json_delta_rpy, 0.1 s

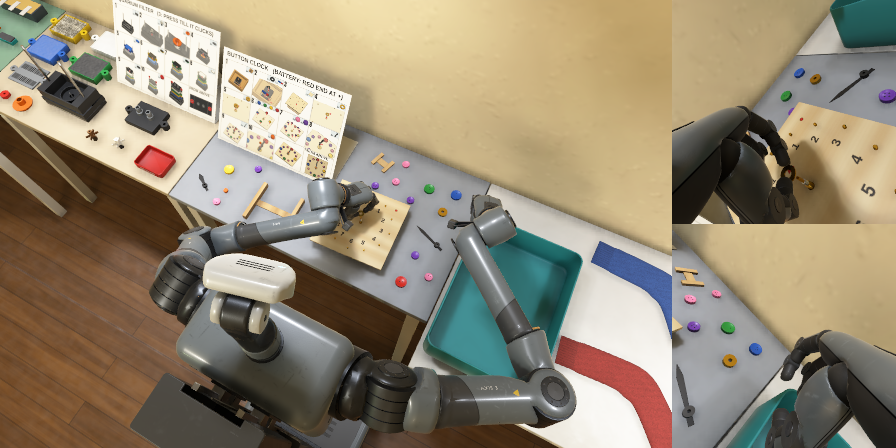R 611 -235 146, 0 1 -100, 97 23 0, 18, tips 17 23 108, 26 70 109, 6 44 75, -13 40 67. L 530 57 88, 1 0 -100, -92 40 -1, 5, tips 17 -30 108, 25 -58 109, 6 -45 65, -13 -42 58. Base. Camera -41 -221 1283, 38 24 -89, 48 -88 -4

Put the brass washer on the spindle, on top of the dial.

{"right": {"grip": 0.19}, "left": {"position": {"x": -0.7, "y": -0.4, "z": -0.6}, "grip": 0.00}}
